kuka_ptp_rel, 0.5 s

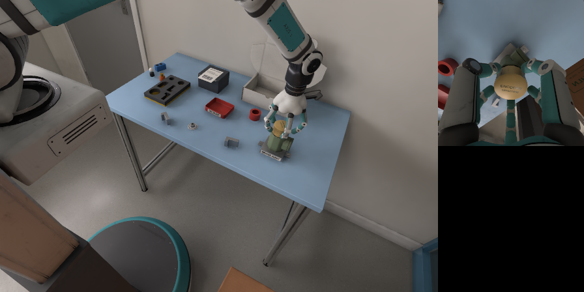R joints 41 64 68 0 48 153, 561 -432 125, 0 0 -100, -97 23 0, 68, tips 0 -42 147, 40 -13 147, 25 35 147, -25 34 147, -40 -13 147. Torso joints 835. Base. Camera -86 -473 667, 62 27 -74, 44 -89 5

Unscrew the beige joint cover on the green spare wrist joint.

PTP_REL {A1 -0.02, A2 -0.11, A3 0.20, A4 0.16, A5 -0.18, A6 14.14}
GRIP(68.2)
